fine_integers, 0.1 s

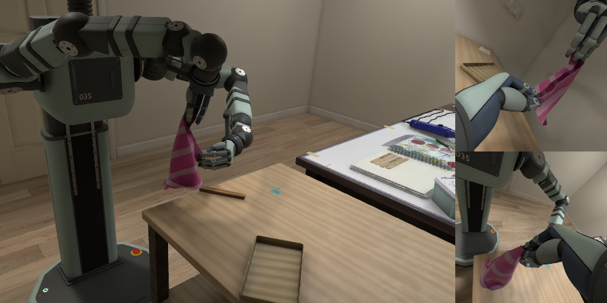R 462 85 275, -19 -19 -96, -68 73 0, 0, tips 10 33 105, 20 40 105, 4 43 107, -10 38 103. L 448 135 157, -21 -98 -3, -98 21 1, 0, tips 12 -34 105, 18 -42 105, 3 -37 105, -11 -38 102. Camera 1144 -387 544, -69 61 -39, 64 76 5
46206,8452,27487,10597,-26863,1495,0,1026,3262,10487,1972,3954,10469,391,4291,10686,-1048,3832,10261,44829,13463,15659,10779,-13215,10293,0,1213,-3355,10521,1823,-4217,10544,253,-3688,10526,-1082,-3831,10238

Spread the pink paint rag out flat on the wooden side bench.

46206,8437,27491,10596,-26864,1497,0,1466,5610,9472,1583,2839,9953,406,3359,10219,-1047,3826,10261,44831,13461,15660,10780,-13217,10289,0,1508,-5680,9467,1603,-2756,9838,405,-3162,10233,-1082,-3824,10238
